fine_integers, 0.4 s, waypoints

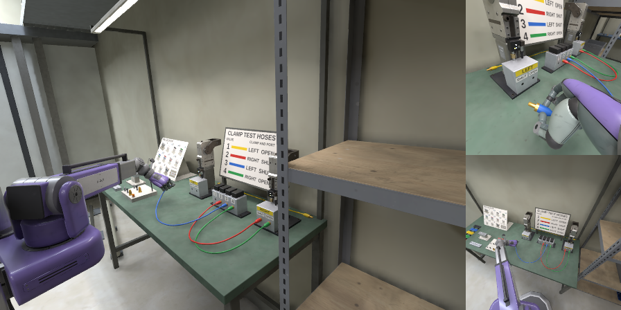R 688 295 76, 49 14 -86, 20 -98 -4, 0, tips 18 35 104, 19 60 104, 7 32 69, -8 29 64, -17 31 56. Base. Camera -127 -860 586, 75 61 -24, 62 -78 -6
68804,29532,7580,-29286,-2869,-7997,0,1797,3539,10375,1941,5965,10426,692,3245,6948,-823,2883,6361,-1748,3113,5593,0,0,0

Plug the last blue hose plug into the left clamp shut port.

72681,26220,6580,-30269,1045,-6720,0,1894,4438,9775,2133,4869,9727,692,3263,6928,-767,2813,6320,-1675,3111,5573,37,-1,13
